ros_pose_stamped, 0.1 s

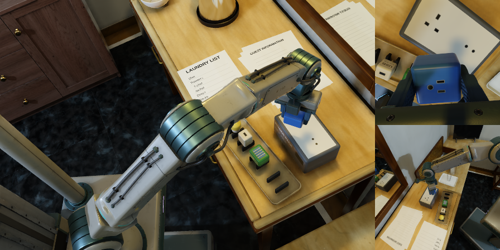R 573 338 196, 0 0 -100, 89 -45 0, 54. Camera 431 -236 1152, -15 51 -85, 99 1 -17
pose: {position: {x: 0.5733, y: 0.3383, z: 0.1958}, orientation: {x: 0.852, y: 0.523, z: -0.001, w: 0.001}}
gripper: {position: 0.0535}

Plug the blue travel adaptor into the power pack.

pose: {position: {x: 0.5778, y: 0.3478, z: 0.1956}, orientation: {x: 0.806, y: 0.592, z: -0.001, w: 0.001}}
gripper: {position: 0.0435}
